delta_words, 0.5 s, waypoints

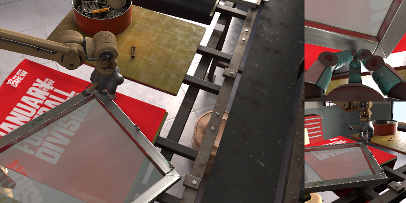R -98 945 712, -1 100 0, -40 0 92, 10, tips 0 -16 118, 13 7 122, -13 8 122. Camera 1001, 5 81 58, 100 -6 0

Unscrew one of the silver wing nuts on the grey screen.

R near 1 ccw 60 close 10t501501500i490493494m507497496
